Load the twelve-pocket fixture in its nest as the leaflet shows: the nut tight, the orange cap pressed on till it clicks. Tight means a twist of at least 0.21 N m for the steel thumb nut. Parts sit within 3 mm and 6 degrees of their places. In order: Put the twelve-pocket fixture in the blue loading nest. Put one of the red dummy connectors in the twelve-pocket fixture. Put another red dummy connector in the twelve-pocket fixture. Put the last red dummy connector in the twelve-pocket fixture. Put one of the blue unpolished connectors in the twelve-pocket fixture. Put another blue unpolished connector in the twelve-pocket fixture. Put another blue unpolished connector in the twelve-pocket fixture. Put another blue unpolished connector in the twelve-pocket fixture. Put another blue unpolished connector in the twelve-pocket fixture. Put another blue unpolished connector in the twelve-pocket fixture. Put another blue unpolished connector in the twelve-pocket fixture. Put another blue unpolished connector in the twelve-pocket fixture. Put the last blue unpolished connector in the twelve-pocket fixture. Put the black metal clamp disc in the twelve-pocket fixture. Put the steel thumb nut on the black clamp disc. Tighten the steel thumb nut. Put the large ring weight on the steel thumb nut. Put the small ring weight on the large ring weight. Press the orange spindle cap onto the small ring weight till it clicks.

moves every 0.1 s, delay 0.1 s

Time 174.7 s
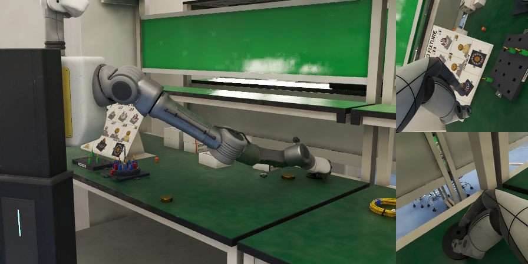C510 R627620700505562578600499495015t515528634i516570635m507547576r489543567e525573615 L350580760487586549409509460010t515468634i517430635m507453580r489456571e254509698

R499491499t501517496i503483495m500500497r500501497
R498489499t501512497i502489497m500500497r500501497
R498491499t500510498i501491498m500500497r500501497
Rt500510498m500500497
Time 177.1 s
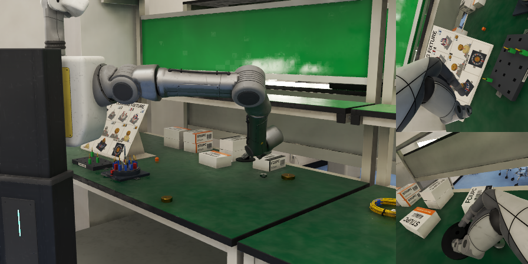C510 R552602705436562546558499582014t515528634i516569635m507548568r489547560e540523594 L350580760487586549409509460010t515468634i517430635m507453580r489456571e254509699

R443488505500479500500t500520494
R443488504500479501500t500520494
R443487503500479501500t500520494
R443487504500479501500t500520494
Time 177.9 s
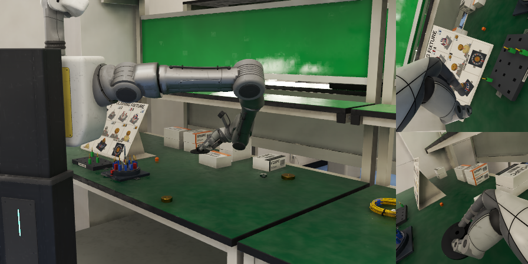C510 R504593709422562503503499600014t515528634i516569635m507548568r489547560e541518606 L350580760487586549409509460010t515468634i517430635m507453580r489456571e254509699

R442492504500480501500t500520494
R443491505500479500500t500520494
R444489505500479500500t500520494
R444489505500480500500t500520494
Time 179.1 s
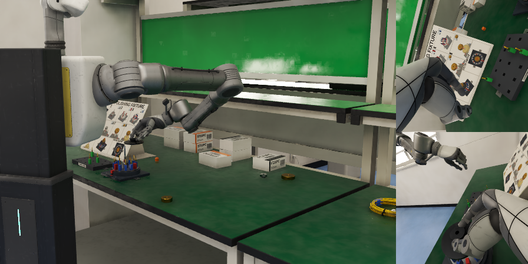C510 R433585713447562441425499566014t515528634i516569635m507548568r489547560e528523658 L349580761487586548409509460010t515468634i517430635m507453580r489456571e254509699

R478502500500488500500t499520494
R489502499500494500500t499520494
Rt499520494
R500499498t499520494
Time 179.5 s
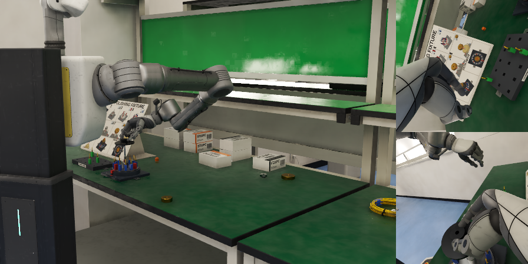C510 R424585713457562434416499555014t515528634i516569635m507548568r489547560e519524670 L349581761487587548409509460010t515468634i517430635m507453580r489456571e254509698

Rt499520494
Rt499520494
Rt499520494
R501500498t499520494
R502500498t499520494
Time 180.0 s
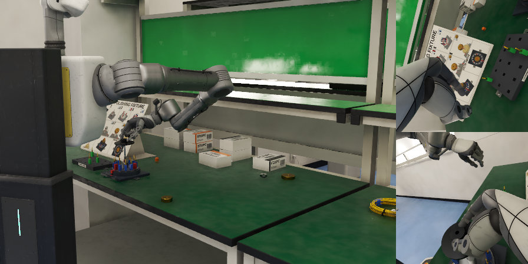C510 R424585713456562435416499555014t515528634i516569635m507548568r489547560e519524670 L349580761487586548409509460010t515468634i517430635m507453580r489456571e254509698

Rt499520494
Rt499520494
Rt499520494
Rt498520494
R499501499t498520494
R498504500t498520494
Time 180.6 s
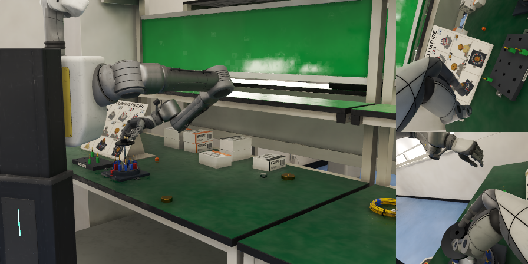C510 R425586713456562435416499555014t515528634i516569635m507548568r489547560e520524669 L349580761487586549409509460010t515468634i517430635m507453580r489456571e254509698

R498505500t498520494
R499505499t498520494
R500504499t498520494
R501504499t498520494
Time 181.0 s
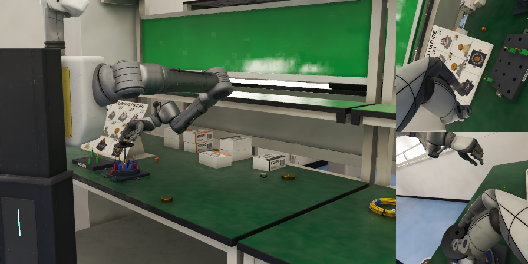C510 R424588713456562434416499555014t515528634i516569635m507548568r489547560e519526670 L349580761487586548409509460010t515468634i517430635m507453580r489456571e254509698

R501504499t498520494
R500505499t498520494
R500504500t498520494
Rt498520494
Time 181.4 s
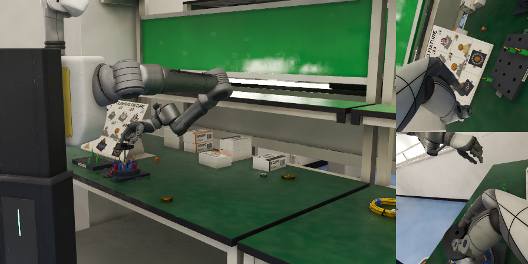C510 R424590713456562435416499555014t515528634i516569635m507548568r489547560e519527670 L349580760487586549409509460010t515468634i517430635m507453580r489456571e254509698

Rt498520494
Rt498520494
Rt498520494
R500503498t498520494
R500511498t498520494
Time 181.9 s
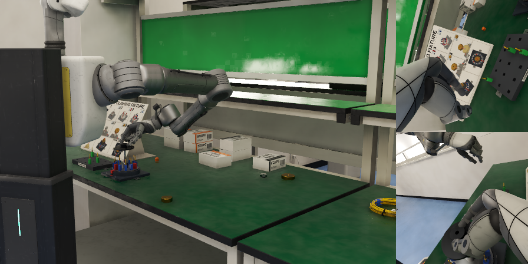C510 R424591713456562435416499555014t515528634i516569635m507548568r489547560e519528670 L349580760487586549409509460010t515468634i517430635m507453580r489456571e254509698

R500515498t498520494
R499514498t498520494
R500511498t498520494
R500508498t498520494
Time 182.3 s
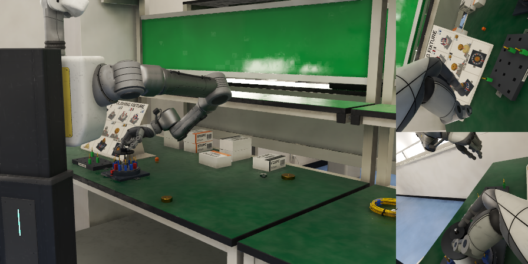C510 R424596713456562434416499555014t515528634i516569635m507548568r489547560e518531671 L349580761487586548409509460010t515468634i517430635m507453580r489456571e254509698

R500507499t498520494
R500510499t497520494
R500513498t497520494
R500515498t497520494
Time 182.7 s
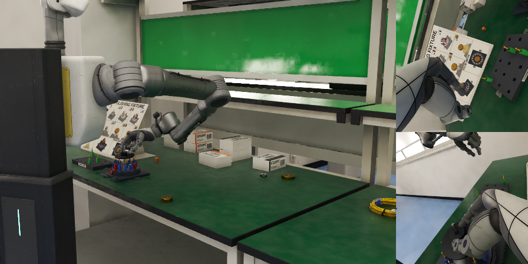C510 R424600713456562435416499555014t515528634i516569635m507548568r489547560e517534671 L349580760487586549409509460010t515468634i517430635m507453580r489456571e254509698

R500513499t497520494
R500509498t497520494
R500505497t497520494
Rt497520494
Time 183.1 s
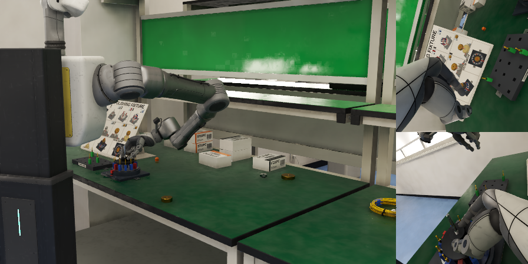C510 R424606713456562435416499555014t515528634i516568635m507548568r489547560e516538671 L349580761487586548409509460010t515468634i517430635m507453580r489456571e254509698

Rt497520494
Rt497520494
Rt497520494
Rt498510498i502490498
Rt500499500i500499500
Ri500501500
hold
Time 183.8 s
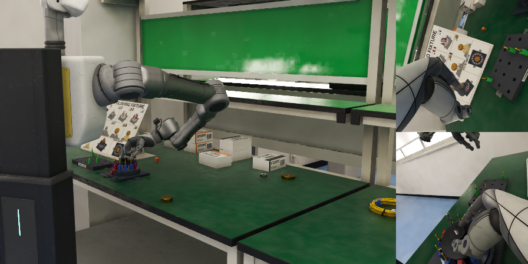C510 R424606713456562435416499555016t515527634i516570636m507548568r489547560e516538671 L349580761487586548409509460010t515468634i517430635m507453580r489456571e254509698

Rt500499500
Ri500501500
Rt499495500i500505500m500500501
Rt498490500i500511499m500500502r500498505
Rt498489500i500509500m500499507r500497507
Rt498490500i500506500m500500506r500497507
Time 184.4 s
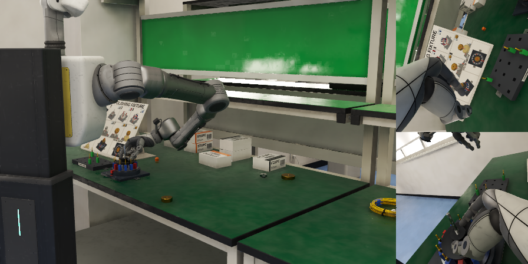C510 R424606713457562435416499555022t514524634i516576635m507548569r489546562e516538671 L349580760487586549409509460010t515468634i517430635m507453580r489456571e254509698

Rt499491501i500505501m500500507r500499505
R500501499i500505500m500500503r500500504
Ri500505500m500499505
Ri500505500
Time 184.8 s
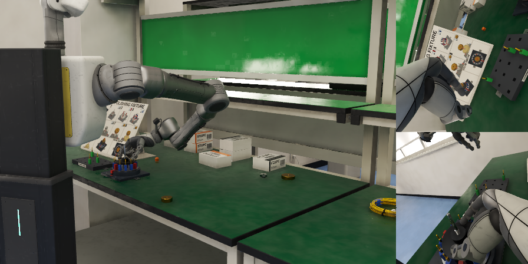C510 R424606713456562434416499555029t513518634i516579635m507548577r489543570e516538671 L349580760487586549409509460010t515468634i517430635m507453580r489456571e254509698

Ri499506500
hold
R500498499i499506501
R501493500t499497500i499507501
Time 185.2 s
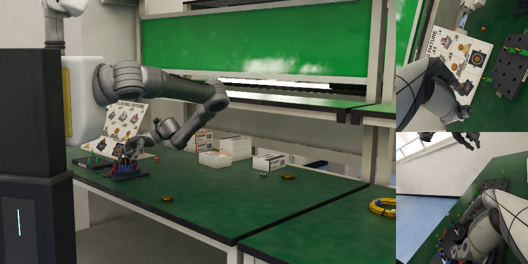C510 R424606713457562434416499555031t513516634i516580635m507547580r489543571e516538671 L349580760487586549409509460010t515468634i517430635m507453580r489456571e254509698

R501483501t500499500
R501473500t501505500i500503500
R501468499t501506500i500498500
R500467497t501505500i501496500
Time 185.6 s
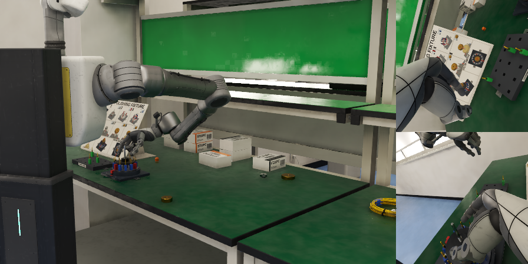C510 R424598713456562435416499555034t513516634i516586636m507547580r489543571e517533671 L349580761487586548409509460010t515468634i517430635m507453580r489456571e254509698

R500474498i500496500
R500487499
R500496499
hold
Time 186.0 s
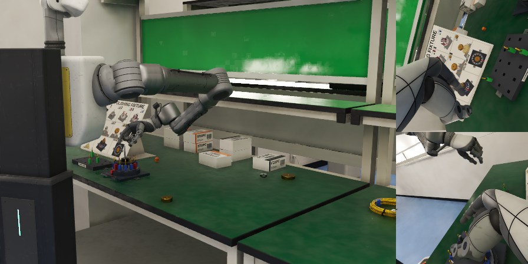C510 R424589713456562435416499555029t513520634i516582636m507547580r489543571e519527670 L349580760487586548409509460010t515468634i517430635m507453580r489456571e254509698

hold
Ri501501500m500500501
Rt499493501i501509501m499501512
Rt497483501i505517501m498514535
Rt496475500i506524500m499546550
Rt497478498i506520498m501560539
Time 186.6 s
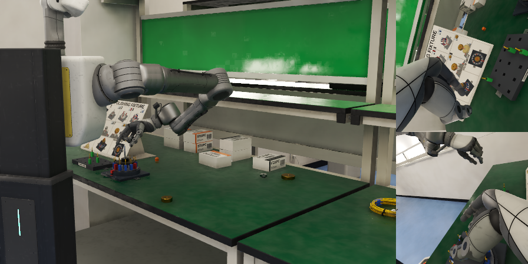C510 R424589713456562435416499555042t512512635i518592637m506549597r489543571e519527670 L349580760487586549409509460010t515468634i517430635m507453580r489456571e254509698

Ri505512498m502547517
Rm501524502
hold
Rt500499500
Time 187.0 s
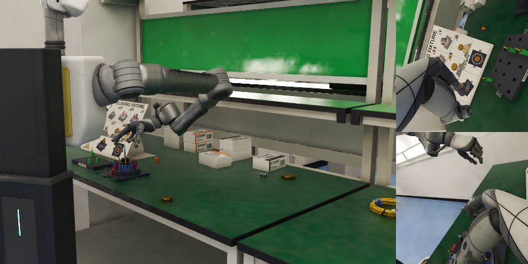C510 R424589713456562435416499555102t509491633i524611635m507607636r489543571e519527670 L349580760487586549409509460010t515468634i517430635m507453580r489456571e254509698

R506500498501501500500t501504501i500495501m500496500
R515501497503504498500t501508501i500492501m500492500
R526502495504508497500t502511501i500490501m500489500
R534503494506511496500t501508500i500490500m500489500
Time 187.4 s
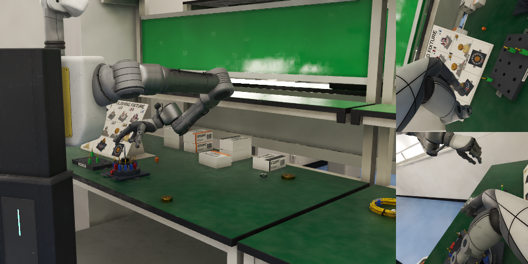C510 R427590713456564437418499557097t509494634i525607636m507608636r489543571e521526668 L349581761487587548409509460010t515468634i517430635m507453580r489456571e254509698

R543504493507513494500i500491500m500489500
R551505491506513493500t501502499i500491500m500490500
R555505490506513493500t501506500i500491500m500490500
R556505492506513493500t501509500i500491500m500490500
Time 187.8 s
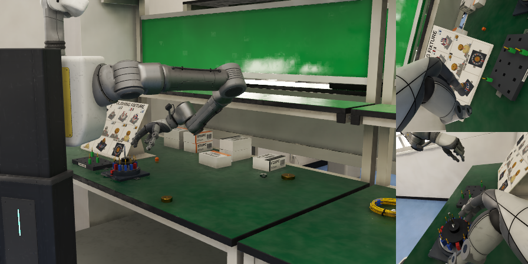C510 R445592711451572451429500571075t511502634i525595636m507593636r489543571e531521651 L349580760487586549409509460010t515468634i517430635m507453580r489456571e254509698

R556505493505513493500t502510500i500491500m500489500
R556506493505513493500t502509500i500490500m500495500
R556506492505514492500t502509500i500495500m500495500
R555505492504514492500t501505500i500498499m500499500
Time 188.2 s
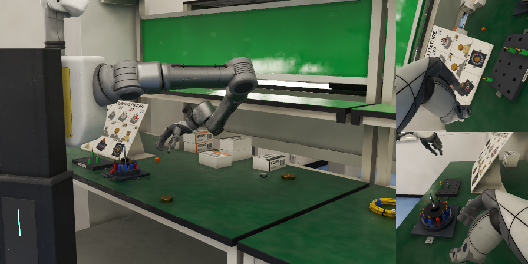C510 R466594709450580465442500582055t512512634i525584636m507582636r489543571e538517632 L349580760487586549409509460010t515468634i517430635m507453580r489456571e254509698

R555505493504513492500t500504499i500496499m500495499
R555507495503513491500t500500499i500498500m500499500
R554507495503513491500t500503500
R553507494503513491500t500504500i500499500m500499500
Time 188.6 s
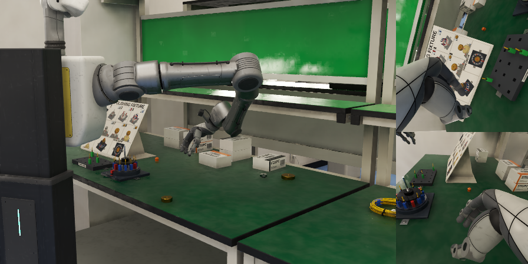C510 R493598706455588482462500593042t514520634i525578635m507577635r489543571e540513618 L350580760487586549409509460010t515468634i517430635m507453580r489456571e254509698

R554507493502513491500t501512499i500495499m500495499r500500498
R553505494502514491500t500501500i500501500m500501500r500500501
R554505493501514490500r500500501
R553505492501513490500t499496501
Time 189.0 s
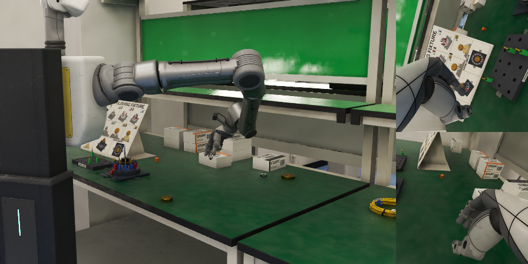C510 R517601704464593493481500598032t515527633i525575635m507575635r489543570e540510608 L350580760487586549409509460010t515468634i517430635m507453580r489456571e254509699

R553505492501513490500
R553506493500514490500
R552507494499514491500
R551507495499514491500
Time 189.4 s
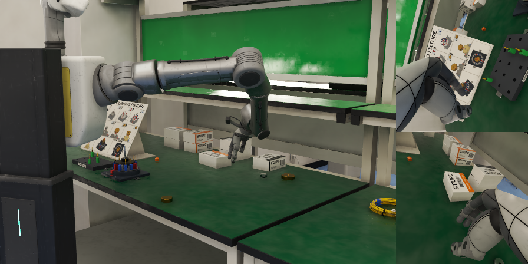C510 R540604701477597499501501600040t514523634i525579636m507579635r489544572e540509604 L350580760487586549409509460010t515468634i517430635m507453580r489456571e254509699

R549507496499513490500
R544508496499513490500
R534510497498512491500
R524511497498510493500
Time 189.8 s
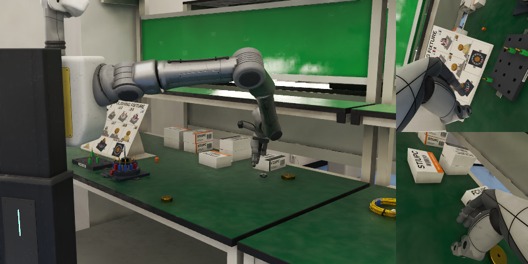C510 R562607700489599501521502598040t514523634i525579636m507579635r489544572e540509605 L350580760487586549409509460010t515468634i517430635m507453580r489456571e254509699

R513508499499507495500
R504504499
hold
R499499499
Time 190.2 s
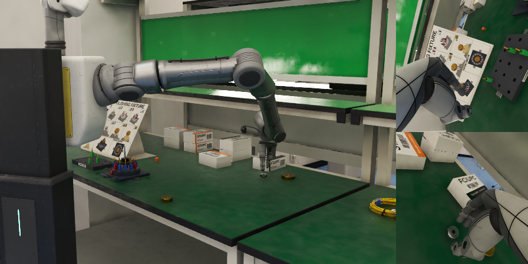C510 R570611699496600500531502595040t514523634i525579636m507579635r489544572e540510608 L350580760487586549409509460010t515468634i517430635m507453580r489456571e254509699

hold
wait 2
R498499500
hold
R498499500
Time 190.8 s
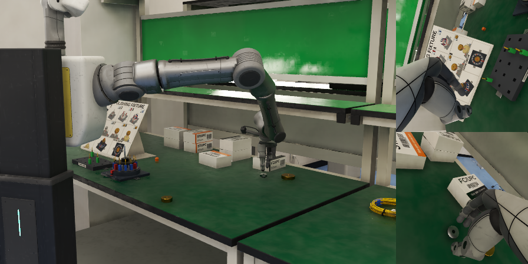C510 R570611699496600500531502595040t514523634i525579636m507579635r489544572e540510608 L350580760487586549409509460010t515468634i517430635m507453580r489456571e254509699

hold
hold
R500502505
R502505509
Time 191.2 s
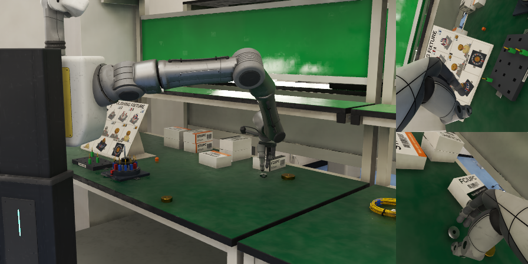C510 R569611699496600500531502595040t514523634i525579636m507579635r489544572e540510608 L350580760487586549409509460010t515468634i517430635m507453580r489456571e254509699

R502509507
R500512502
R499513499
R499513499
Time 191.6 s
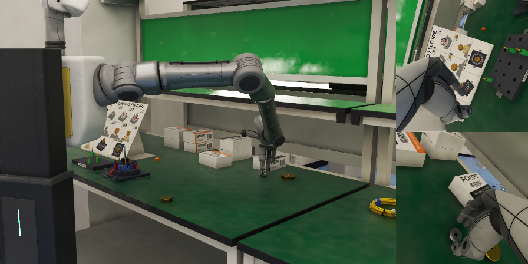C510 R570616702496600499531502595040t514523634i525579636m507579635r489544572e541514611 L350580760487586549409509460010t515468634i517430635m507453580r489456571e254509699

R499510500
R499507499
R499503499
hold
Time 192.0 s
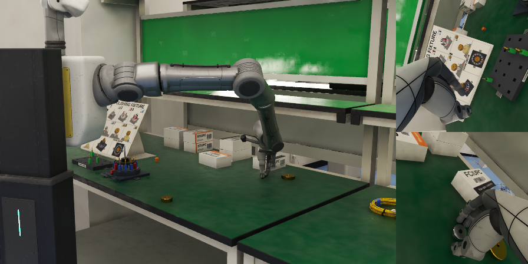C510 R570620702496600499531502595040t514523634i525579636m507579635r489544572e541518612 L350580760487586549409509460010t515468634i517430635m507453580r489456571e254509699

hold
Rt501505500i500496500m500497500
Rt501506500i500494500m500495500
Rt501506500m500495500
Rt501505500i500494500m500495500
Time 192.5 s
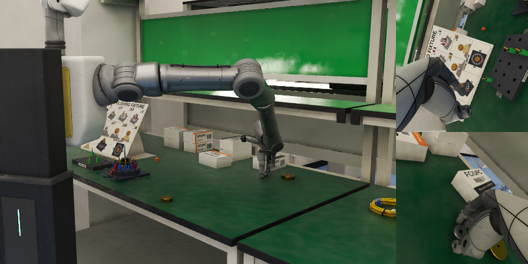C510 R570620702496600500531502595033t515527634i525575636m507576635r489544572e541518612 L350580760487586549409509460010t515468634i517430635m507453580r489456571e254509699

Rt501504500i500494500m500495500
Rt501504500i500494500m500495500
Rt500499500i500500499m500498500
R499500499t500505499i500497499m500499499r500500499
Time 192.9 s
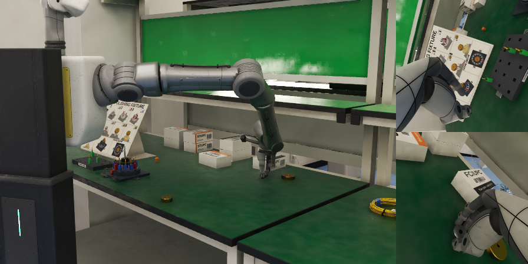C510 R570620702496600500531502595024t515530635i526570636m507571636r489544572e541518612 L350580760487586549409509460010t515468634i517430635m507453580r489456571e254509699

Rt501510497i500495498m500497498r500500497
Rt501514496i499493498m500496498
Rt501512497r500500497
Rt501512497r500500497
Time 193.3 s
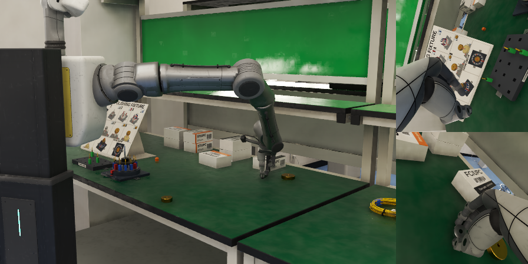C510 R570620702496600500531502595023t515531634i526570635m507570635r489544569e541518612 L350580760487586549409509460010t515468634i517430635m507453580r489456571e254509699

Rt501511497r500500497
Rt501511497r500500497
hold
Rt501511498m500496499r500501497
R500497500t501511498r500501497
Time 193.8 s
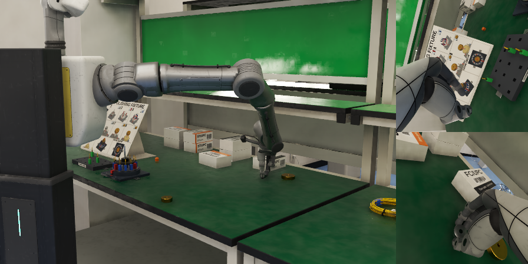C510 R570620702496600500531502595023t515531634i526570635m507570635r489544565e541518612 L350580760487586549409509460010t515468634i517430635m507453580r489456571e254509699

R499495500t501511498r500501497
R499492499t501512497r500501498
R499490499
R499491499t501512497r500502499
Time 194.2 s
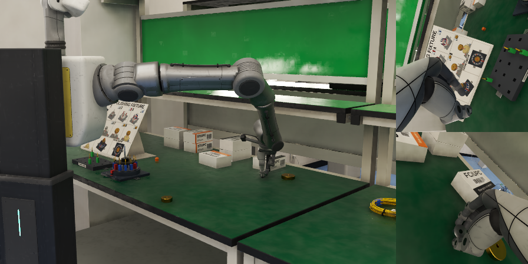C510 R570619702496600500531502595023t515531634i526570635m507570635r489545561e541517612 L350580760487586549409509460010t515468634i517430635m507453580r489456571e254509699

Rt501512497
R500497499t501511497
Rt501511497
Rt501512497
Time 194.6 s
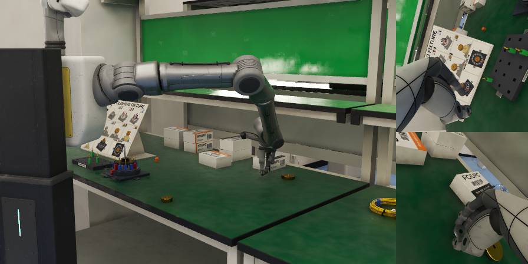C510 R570617702496600500531502595023t515531634i526570635m507570635r489547560e541515611 L350580760487586549409509460010t515468634i517430635m507453580r489456571e254509699

R499499499t501511497
R498498499t501511497
R491495500500496500500t501511497
R483491501500491499500t501511497
R473488502500487500500t501511497
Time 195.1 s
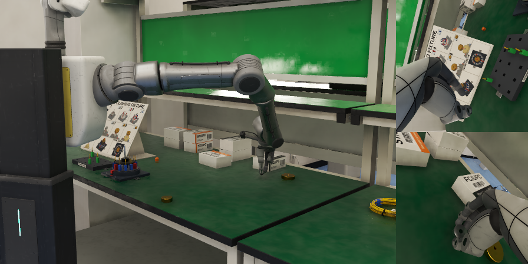C510 R568616702496600499527502596023t515531634i526570635m507570635r489547560e541515611 L350580760487586549409509460010t515468634i517430635m507453580r489456571e254509699

R463486503500484500500t501511497
R454485503500482500500t501511497
R447485501500482500500t501511497m500495498
R443485501500482501500t501511497
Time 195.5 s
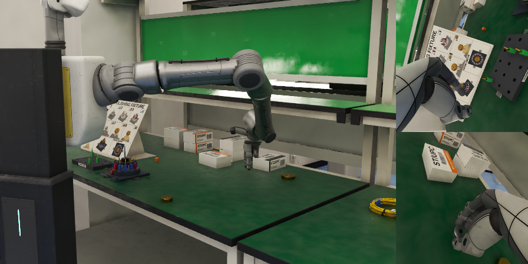C510 R554611703497600499507502600023t515531634i526570635m507570635r489547560e540511609 L350580760487586549409509460010t515468634i517430635m507453580r489456571e254509699

R443484502500482501500t501511497
R443483503500481501500t501512497
R442483504499481501500t501512497
R441484504499482501500
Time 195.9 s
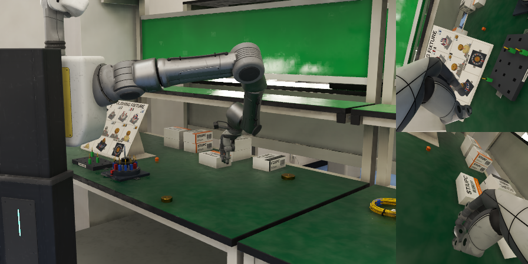C510 R527604704498600498478501597023t515531634i526570635m507570635r489547560e540505609 L350580760487586549409509460010t515468634i517430635m507453580r489456571e254509699

R441484503499482501500
R442485502500482501500
R442485502500481501500
R443485502499481501500
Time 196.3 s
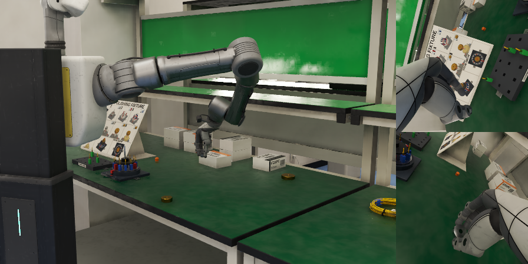C510 R503599706498600497453502588023t515531634i526570635m507570635r489547560e539501615 L350580760487586549409509460010t515468634i517430635m507453580r489456571e254509699

R444485503500482500500
R443485503500482500500
R443486503500482501500
R442487504499482501500
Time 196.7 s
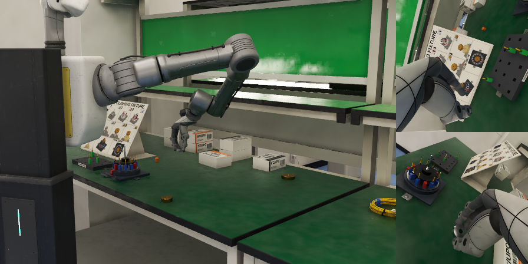C510 R482593707500600497434502575023t515531634i526570635m507570635r489547560e537498627 L350580760487586549409509460010t515468634i517430635m507453580r489456571e254509699

R441489503499482501500
R440489503500482500500
R441489503500482500500
R442489504500482501500e475497548
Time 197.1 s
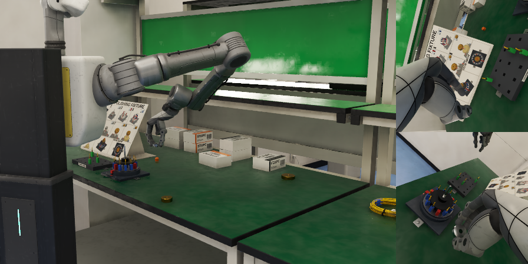C510 R457589709500600496416502555023t515531634i526570635m507570635r489547560e531495644 L350580761487586549409509460010t515468634i517430635m507453580r489456571e254509699

R444489504500482501500e475500545
R449491503500482501500
R457494502501482501500
R468499500501485501500
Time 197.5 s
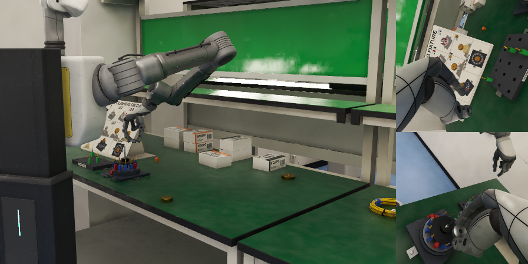C510 R431585710501600496404502527023t515531634i526570635m507570635r489547560e521494663 L349580761487586549409509460010t515468634i517430635m507453580r489456571e254509698

R478502500500489501500
R489502499
R497500499
hold
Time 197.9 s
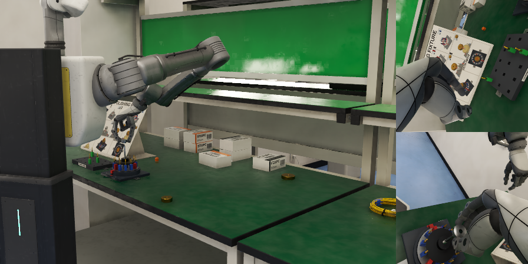C510 R423585711501600496401502514023t515531634i526570635m507570635r489547560e515498672 L349581761487586548409509460010t515468634i517430635m507453580r489456571e254509698

hold
hold
hold
R502500498
hold
